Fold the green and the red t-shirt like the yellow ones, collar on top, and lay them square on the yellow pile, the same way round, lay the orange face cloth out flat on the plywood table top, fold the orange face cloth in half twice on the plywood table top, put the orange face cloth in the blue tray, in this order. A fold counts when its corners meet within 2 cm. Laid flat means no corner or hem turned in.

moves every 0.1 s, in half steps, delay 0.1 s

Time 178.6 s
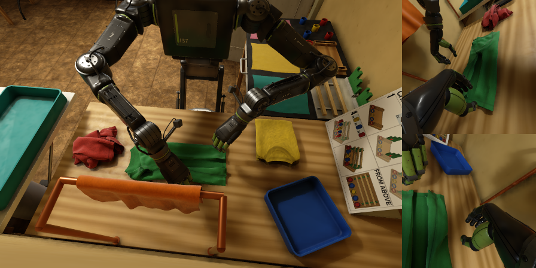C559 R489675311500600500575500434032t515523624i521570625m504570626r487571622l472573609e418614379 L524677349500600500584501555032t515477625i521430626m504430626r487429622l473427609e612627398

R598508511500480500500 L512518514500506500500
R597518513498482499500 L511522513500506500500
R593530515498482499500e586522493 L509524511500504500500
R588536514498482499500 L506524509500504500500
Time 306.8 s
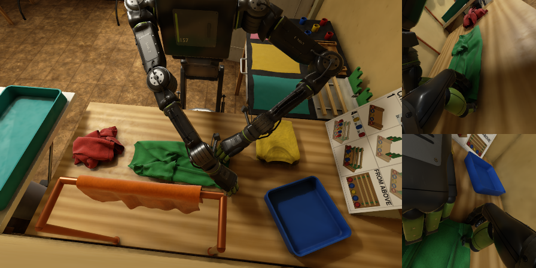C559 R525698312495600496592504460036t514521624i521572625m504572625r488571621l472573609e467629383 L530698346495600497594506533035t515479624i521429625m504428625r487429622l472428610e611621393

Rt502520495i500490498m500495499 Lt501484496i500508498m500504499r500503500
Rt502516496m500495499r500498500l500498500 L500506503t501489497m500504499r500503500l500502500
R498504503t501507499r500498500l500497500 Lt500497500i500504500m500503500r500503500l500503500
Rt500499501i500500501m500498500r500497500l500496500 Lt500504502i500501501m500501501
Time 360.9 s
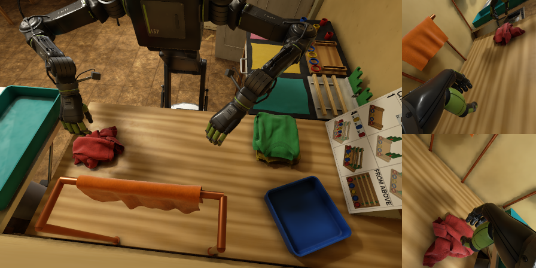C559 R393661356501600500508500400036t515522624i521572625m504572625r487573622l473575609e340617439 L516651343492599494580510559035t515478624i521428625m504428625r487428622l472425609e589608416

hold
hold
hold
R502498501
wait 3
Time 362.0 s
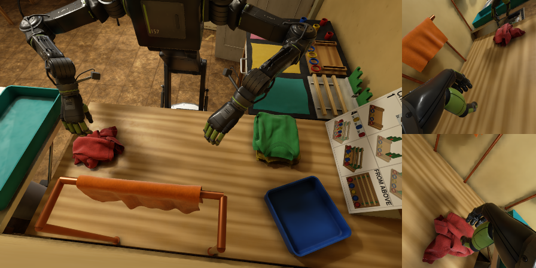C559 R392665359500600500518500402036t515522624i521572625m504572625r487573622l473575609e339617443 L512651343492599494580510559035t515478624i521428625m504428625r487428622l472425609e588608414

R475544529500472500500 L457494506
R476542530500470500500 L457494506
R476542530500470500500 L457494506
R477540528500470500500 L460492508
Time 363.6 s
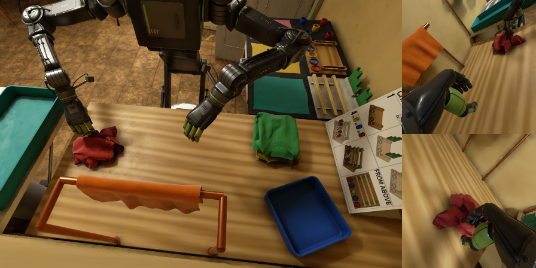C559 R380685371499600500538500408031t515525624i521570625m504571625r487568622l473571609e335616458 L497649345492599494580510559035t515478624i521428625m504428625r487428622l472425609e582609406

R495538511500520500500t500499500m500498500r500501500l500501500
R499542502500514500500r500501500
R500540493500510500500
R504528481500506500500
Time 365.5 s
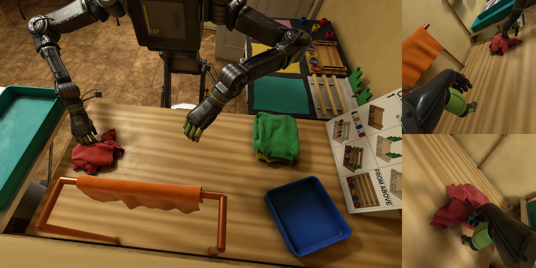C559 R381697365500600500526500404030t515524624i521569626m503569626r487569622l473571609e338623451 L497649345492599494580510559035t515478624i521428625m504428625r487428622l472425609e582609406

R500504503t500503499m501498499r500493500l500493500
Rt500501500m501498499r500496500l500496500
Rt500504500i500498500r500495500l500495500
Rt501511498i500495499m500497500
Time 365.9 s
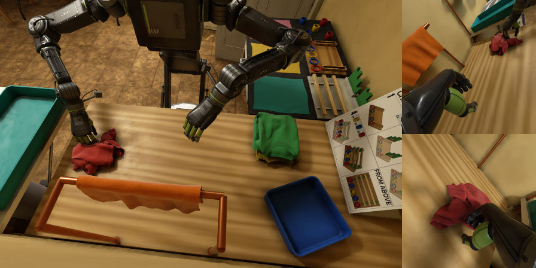C559 R381697365500600500526500404025t515526624i521566625m504567625r487564622l472566609e338623451 L497649345492599494580510559035t515478624i521428625m504428625r487428622l472425609e582609406

Rt500500501i500499500m500501500r500500499l500500499
R502502501t500506499i500496499m500498500r500497500l500497500
Rt500497501i500501500m500501500r500498500l500498500
Rt500506499i500497500m500498500r500497500l500497500
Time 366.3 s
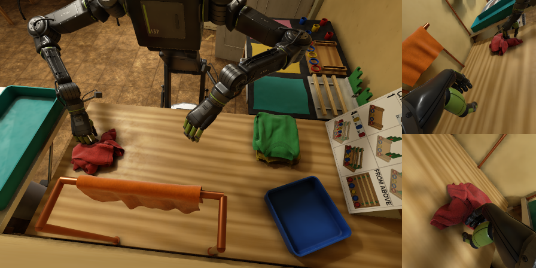C559 R381698365500600500526500404017t515532624i521562625m504565625r487561622l472563609e338624450 L497649345492599494580510559035t515478624i521428625m504428625r487428622l472425609e582609406

R499502502t500498501i500502501m500500501r500501500l500501500
Rt500505499i500499500m500499500r500499500l500499500
R502502501t500497501i500501501m500498501r500503500l500503500
R502502501t500500501i500499500m500498500r501500500l501500500
R500504503t500501500m499500500r500498500l500498500
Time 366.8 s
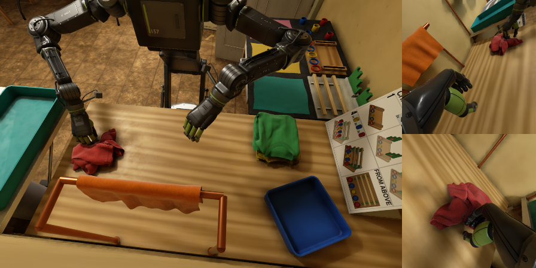C559 R381698365500600500526500404015t515533624i521562625m504564625r487562622l472564609e338624450 L497649345492599494580510559035t515478624i521428625m504428625r487428622l472425609e582609406

Rt500501500i500499500m500499500r500498500l500498500
Rt500504499i500499500m500499500r500496500l500496500
Rt501511497i500495499m500497500r500497500
Rt499500500i500499500m500499500r500499500l500499500
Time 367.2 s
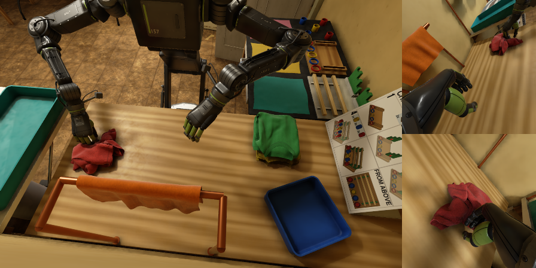C559 R381698365500600500526500404012t515535624i521561625m504562625r488559622l472561609e338624450 L498649345492599494580510559035t515478624i521428625m504428625r487428622l472425609e582609406

Rt500501500i500499500r500498500l500499500
R499502502t499495502i500501501m500500501r500501500l500501500
R499504502t500501500i500499500m500499500r500498500l500498500
Rt500499501i500501501r500499500l500499500
Rt500503499i500499500r500497500l500497500
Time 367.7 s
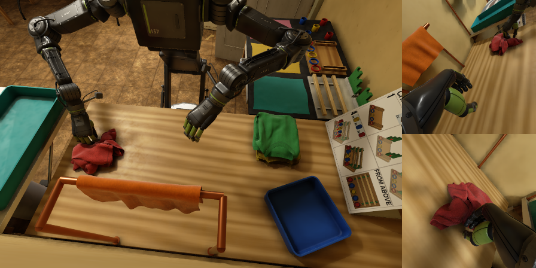C559 R381698365500600500527500404007t515537624i521558625m504560625r488557622l472559609e338624450 L498649345492599494580510559035t515478624i521428625m504428625r487428622l472425609e582609406

Rt501511496i500495498m500498499
R499506504t502518493i500491497m500495499
Ri500492497
Rt499492503i500503501m500502501r500502500l500501500
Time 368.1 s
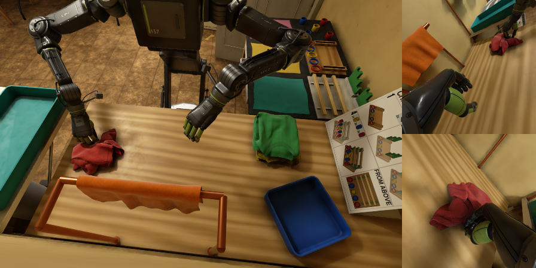C559 R381699364500600500526500404000t515546621i521555624m504556624r488555622l472557609e338624450 L497649345492599494580510559035t515478624i521428625m504428625r487428622l472425609e582609406

Rt500494502i500501500m500502501r500499500l500499500
Rt500492503i500502501
Rt500500501i500499501m500497501r500495500l500495500
Rt500501501r500495500l500495500
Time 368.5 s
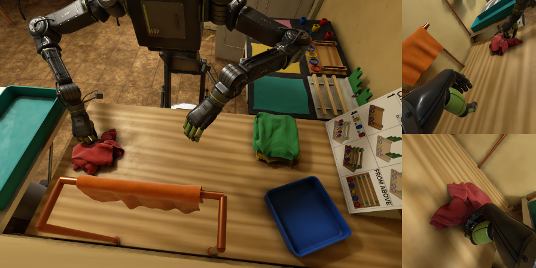C559 R381699365500600500526500404002t515540624i521556625m504557625r488554622l472555609e338624450 L497649345492599494580510559035t515478624i521428625m504428625r487428622l472425609e582609406

Rt500502501i500498501m500496501r500495500l500495500
Rt500504500i500496500m500495500r500495500l501496500
Rt500505500i500496500m500495500
Rt500506500i500495500m500495500
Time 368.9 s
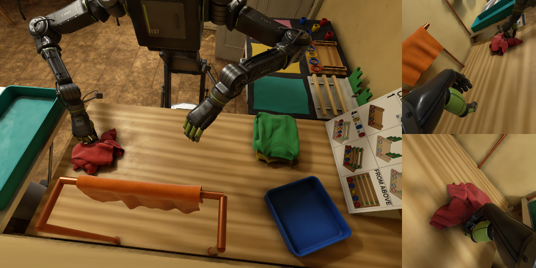C559 R381698365500600500526500404000t515542625i521553626m504552625r488547622l473550609e338624450 L498649345492599494580510559035t515478624i521428625m504428625r487428622l472425609e582609406

Ri500495499m500495500l500499500
Rt500506499i500495499m500498500
Rt501515495i499490497m501495498
Rt503527489i498485494m501492496
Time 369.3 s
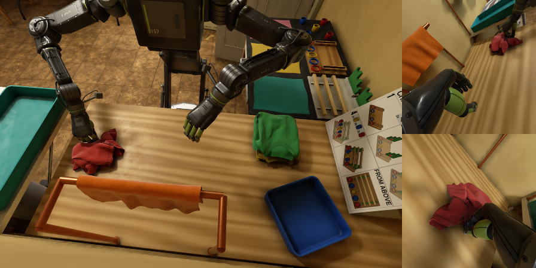C559 R381698365500600500526500404000t515543626i521552626m504549626r488547622l472549609e338624450 L498649345492599494580510559035t515478624i521428625m504428625r487428622l472425609e582609406

Rt504536483i498480491m501489495
Rm501490495
R498500503i500479491
R499492504500502500500m502491495
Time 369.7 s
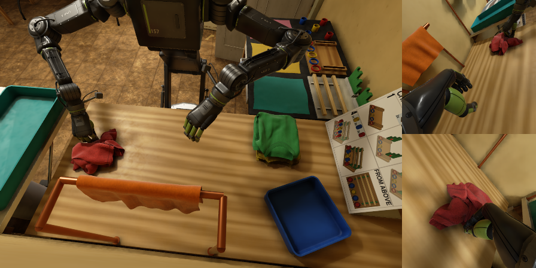C559 R381698365500600500526500404000t515546625i521552626m505548626r488547622l472549609e338624450 L497649345492599494580510559035t515478624i521428625m504428625r487428622l472425609e582609406

R501478506
R503462507
R504454508
R504452508
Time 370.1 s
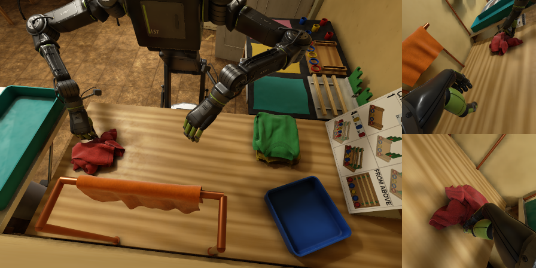C559 R381692366500600500526500403000t516546625i522552626m507547626r488547622l472549609e337621452 L497649345492599494580510559035t515478624i521428625m504428625r487428622l472425609e582609406

R503456507
R502468504
R502480504
hold
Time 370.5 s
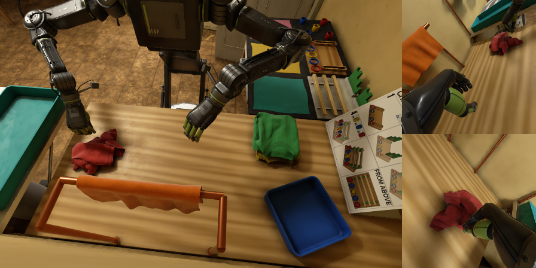C559 R381685367500600500526500403000t516546625i522552626m507547626r488547622l472549609e336619454 L497649345492599494580510559035t515478624i521428625m504428625r487428622l472425609e582609406

Rt499498499i499499499m497503499r500504500l500504500
hold
hold
Rt501517493i498489496m499497498
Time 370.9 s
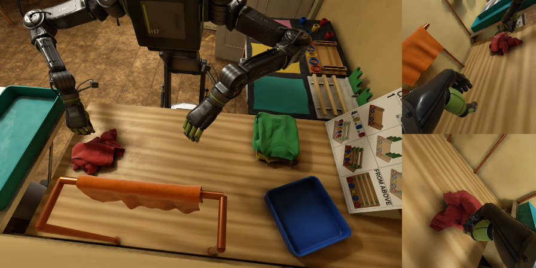C559 R381685367500600500526500403000t515543624i522553626m504550625r488550622l473552609e336619454 L497649345492599494580510559035t515478624i521428625m504428625r487428622l472425609e582609406

Rt504531484i497481492m500492496
R502492501t504528486i498483493m500494497r500501500l500501500
R502478501500502500500t502511494i499496498m500502499r500506500l500505500
R503468500t501492500i499503498m500509501r500507500
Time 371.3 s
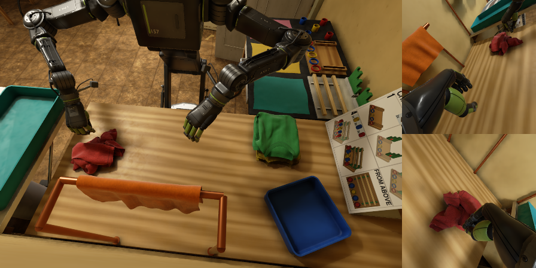C559 R381683367500600500525500403000t514548623i521553626m503550624r488552622l472554609e336618454 L497649345492599494580510559035t515478624i521428625m504428625r487428622l472425609e582609406

R506466499t502477502i501518499m500523502r500517500l500516500
R504472501502500501500m500519502r500513500l500514500
R502484501t500480502i499516501m501514500
R502494501r500508500l500508500
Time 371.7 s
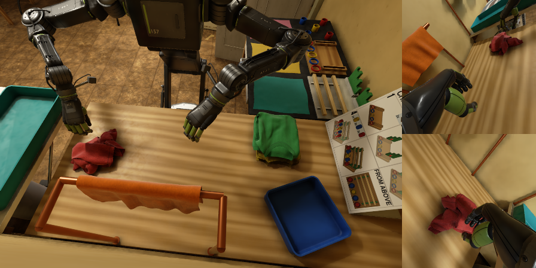C559 R382678366500600501525501403029t515526625i522570625m503570626r488567622l472569609e336617454 L497649345492599494580510559035t515478624i521428625m504428625r487428622l472425609e582609406

hold
Rr500504500
hold
R500502497500496500500
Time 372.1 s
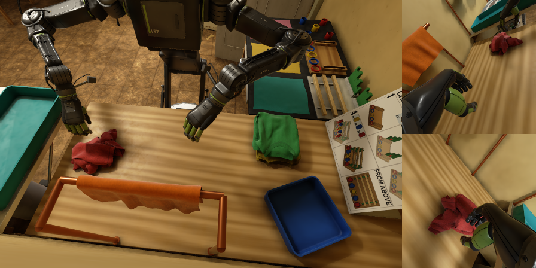C559 R382678366500600501525501403036t515521625i521572626m504572625r488573622l472574610e336617453 L497649345492599494580510559035t515478624i521428625m504428625r487428622l472425609e582609406

R496508492498490499500
R493518485498486499500
R492528480498480499500
R493538483497482500500
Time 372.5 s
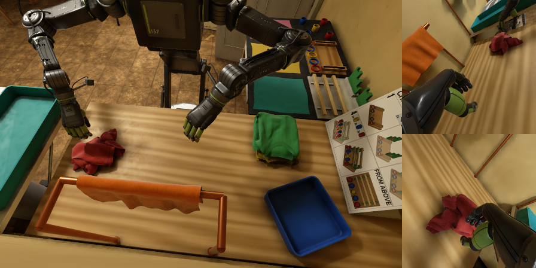C559 R381682363500600500535500406036t515521625i521572626m504572625r488573622l472574610e337619451 L497649345492599494580510559035t515478624i521428625m504428625r487428622l472425609e582609406

R495544489497492500500
R500544497497498498500
R500542500494500498500
R500536503494500498500
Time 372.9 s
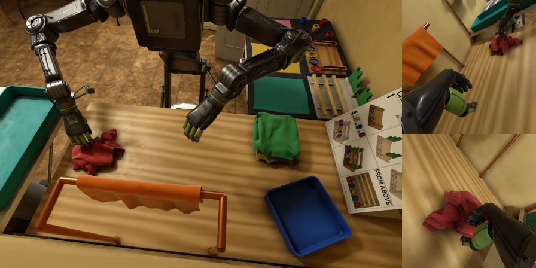C559 R380692361501600497539497408036t515521625i521572626m504572625r488573622l472574610e338622450 L497649345492599494580510559035t515478624i521428625m504428625r487428622l472425609e582609406

R502526504494500498500
R502514504
R500508503
Ri500500499
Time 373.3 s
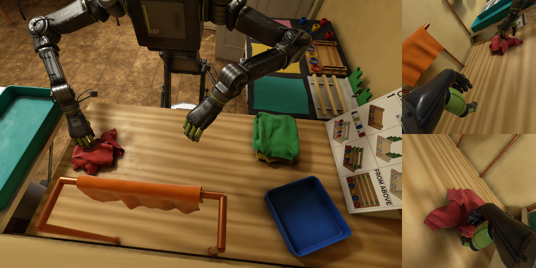C559 R380695361502600494539494408036t515521625i521572626m504572625r488573622l472574610e338624450 L497649345492599494580510559035t515478624i521428625m504428625r487428622l472425609e582609406

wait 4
Ri500501501r500501500
Rm499501501
R499504504
hold
Rm500501500
hold
Rt500503499i500499500m500499499r500494500l500494500
Rt501507499i500497500m500497500
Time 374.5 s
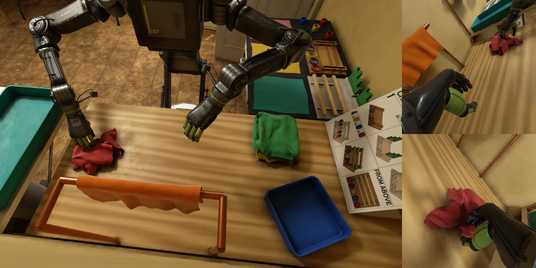C559 R380695361502600494539494408036t515522625i521572625m504572625r488572622l472573610e338624450 L497649345492599494580510559035t515478624i521428625m504428625r487428622l472425609e582609406

Rt500505500i500495500m500495500r500496500l500496500
Rt500502500i500499500m501500500r500498500l500499500
Rt501510498i500494499m500497499r500497500l500498500
Rt500501500i500499500m500499500
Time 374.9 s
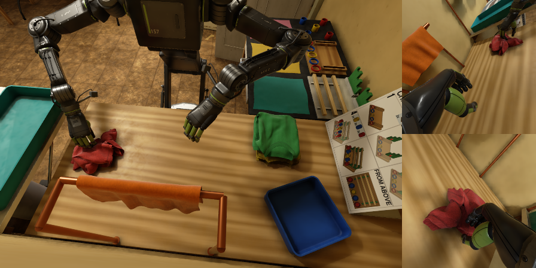C559 R380696361502600494539494408027t515528624i521569625m504569625r488567622l472569610e338624450 L497649345492599494580510559035t515478624i521428625m504428625r487428622l472425609e582609406

Rt500506499i500496500m500497500r500497500l500497500
Rt499495501i500501500m500500501r500501500l501500500
Rt500501500i500499500r500498500l501498500
Rt500497501m500499500r500501500l500500499
R499504504t500503500i500498500r500497500l500498500
Rt501509498i500495499m500497499
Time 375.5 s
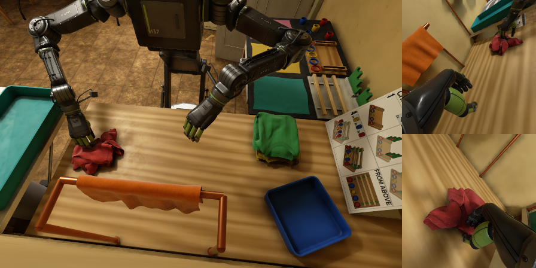C559 R380696361502600494539494408023t515529624i521568625m504567625r488565622l473566609e338624450 L497649345492599494580510559035t515478624i521428625m504428625r487428622l472425609e582609406

Rt500499500i501500500m500499500r500501500l500501500
R499504504t500501500i500499500r500499500l500499500
Rt499496502i500501501
Rt500500501i500497501m500496501
Ri500496500m500496500
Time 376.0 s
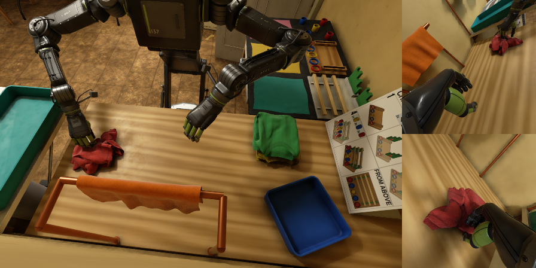C559 R380696361502600494539494408020t515531624i521566625m504566625r488563622l472565609e338624450 L497649345492599494580510559035t515478624i521428625m504428625r487428622l472425609e582609406

Rt500505499i500498500m500499500r500498500l500498500
Rt501512497i500495499m500498499r500497500l500496500
R499504504t500501500i500497500m500499500r500497500
Rt500504499i500496499m500498500r500497500l500497500
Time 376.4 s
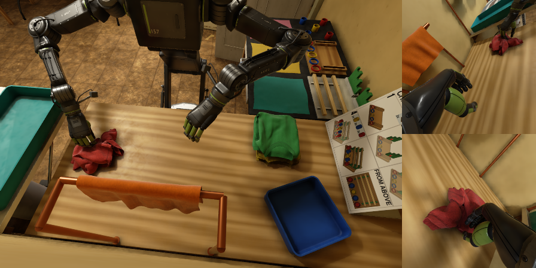C559 R380696361502600494539494408010t516538623i521563625m504563625r488561622l472562610e338624450 L497649345492599494580510559035t515478624i521428625m504428625r487428622l472425609e582609406

R499504504t501509497i500493498m500496499r500497500l500498500
Rt502518493i500489496m500494498l500498500
Rt502521491i500488496m500493498r500498500
R500504503t502515493r500498500l500498500
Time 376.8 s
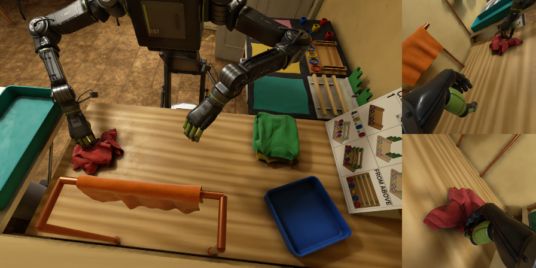C559 R380696361502600494539494408000t516546621i521558624m504558624r488557622l472559610e338624450 L497649345492599494580510559035t515478624i521428625m504428625r487428622l472425609e582609406

Rt502512495
Rt502506498r500498500l500498500
Rt502505498i499493498
R500502503t502503499i499494498r500498500l500498500
R500504503t502501500i499495499
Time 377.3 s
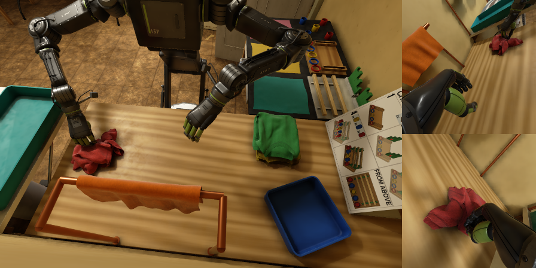C559 R380697361502600494539494408000t515550619i521557624m504555623r488555622l472557610e338624450 L497649345492599494580510559035t515478624i521428625m504428625r487428622l472425609e582609406

Rt501499501i499496499m500500501
Rt501498501
Rt502504498i500494498m500499500
Rt503514493i499489496m501496498r500499500l501499500
R500504503t504518491i499487495m501495498
hold
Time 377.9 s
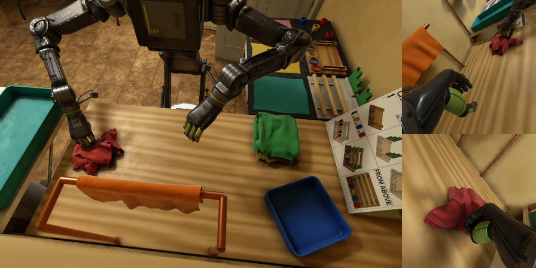C559 R380697361502600494539494408000t514550620i521556624m504554623r488553622l472555610e338624450 L497649345492599494580510559035t515478624i521428625m504428625r487428622l472425609e582609406

hold
Rt504516491i499486494m500496498l500499500
Rr500499500
Rm500495498
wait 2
R500492503
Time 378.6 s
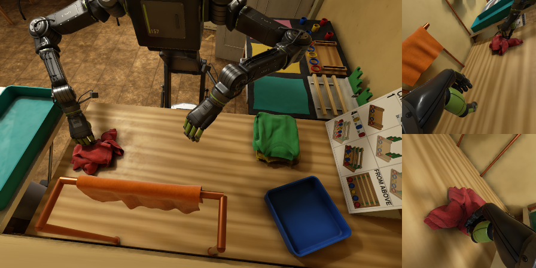C559 R381697361502600494539494408000t514551619i520556624m504553624r488552622l473554610e338624450 L498649345492599494580510559035t515478624i521428625m504428625r487428622l472425609e582609406

R503478507504500501500
R504460508
R506446509503500502500i500485494
R509440509505500503500
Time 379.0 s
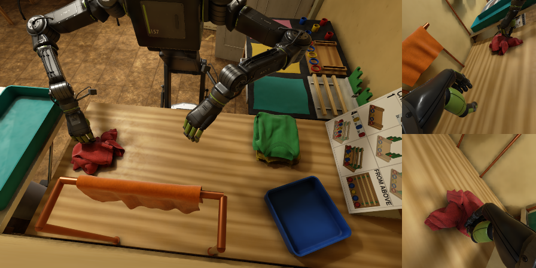C559 R381690362501600497539497408000t514551619i520556625m504553624r488552622l473554610e337622451 L497649345492599494580510559035t515478624i521428625m504428625r487428622l472425609e582609406

R510442507506500502500t504516492
R507454505504500501500
R500512500497500500500t501492506i500497501m500498502r500495500l500495500
Rt501492505r500499500l500499500
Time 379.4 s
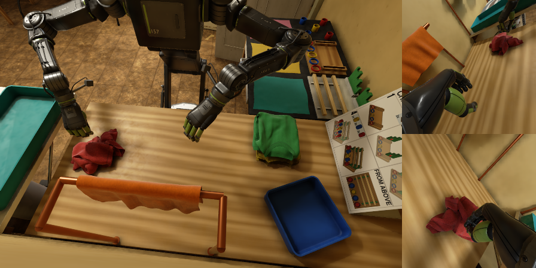C559 R382683363500600498539498408000t514551621i521557626m504553624r488551622l472553610e337620451 L498649345492599494580510559035t515478624i521428625m504428625r487428622l472425609e582609406

R499514502t501492504i500494500m500497501
R500494500500500500500t501503498i500492497m500497498
Rt502513494i499487495m500495497
Rt503523489i499483493m501493496
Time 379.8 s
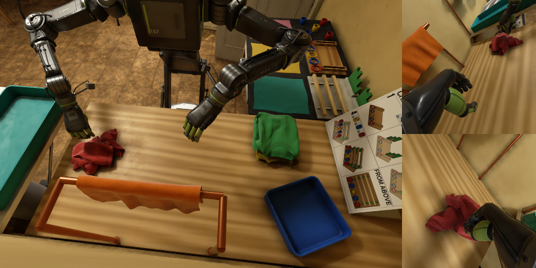C559 R382685363500600498539498408000t515548622i521555626m504551625r488551622l473553610e337620451 L497649345492599494580510559035t515478624i521428625m504428625r487428622l472425609e582609406

R500498503t504525487i498481492m501492496
R499492504t503518491i498487494m501496497r500503500l499502500
R499482509t501505497i496493496m500498498r500502500l500503500
R499474509503500500500t500480502i498507499m500509500r500509500l499512500
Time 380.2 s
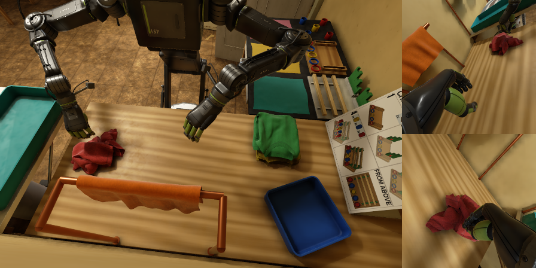C559 R382684364500600498539498408000t514552621i522554626m504552625r488553622l472554610e337619452 L497649345492599494580510559035t515478624i521428625m504428625r487428622l472425609e582609406

R499474509t501467503i500523500m500525500r500526501l500521500
R500482507i500520501m500525502r500524500l500523500
R499492504502500501500t500476501i499519500m500515500
Rt500489500m500508499r500507499l501509499
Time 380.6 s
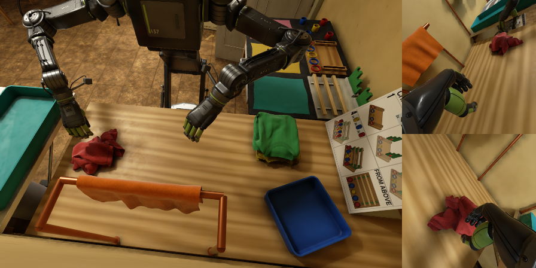C559 R381680365500600500539500408040t515520624i522575626m504576626r488577622l472578610e336618453 L497649345492599494580510559035t515478624i521428625m504428625r487428622l472425609e582609406

hold
Ri500502500m500503500
Rt500501500i500499500m500499500r500499500l500499500
R503500500498506499500t500501500i500499500m500499500r500499500
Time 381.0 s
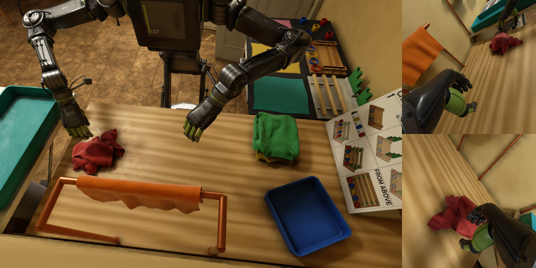C559 R381680365500600500539500408049t515515624i521579625m504579625r488579622l473582609e336618453 L497649345492599494580510559035t515478624i521428625m504428625r487428622l472425609e582609406

R502502497496512499500t500504500i500497500m500497500r500497500l500496500
R502506494494518498500t500505500i500498500m500499500r500497500
R504514491492524497500t500502500m500498500
R506526492490526497500t500505500i500498500r500497500l500498500
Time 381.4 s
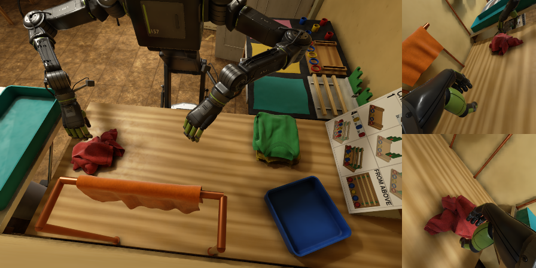C559 R382682363501600496526496404043t515519624i521576625m504577625r488576622l473578609e337620453 L497649345492599494580510559035t515478624i521428625m504428625r487428622l472425609e582609406

R506536495487524498500t500501500m500498500
R504542498488518499500t500505499i500497500m500499500
R503546500491510499500t500499500i500499500m500498500
R502540501493506500500t500504500i500499500m500499500r500496500l500496500
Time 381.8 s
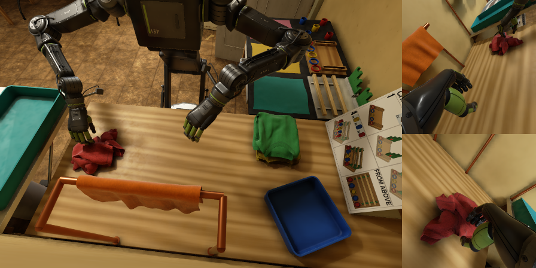C559 R382691361502599488513488402037t515522624i521574625m504575625r488574622l473577609e338626453 L497649345492599494580510559035t515478624i521428625m504428625r487428622l472425609e582609406

R502528501496502499500t500497500m500499500r499500500l500500501
R502516501t500498500r500501500l500501500
Rl500502500
hold
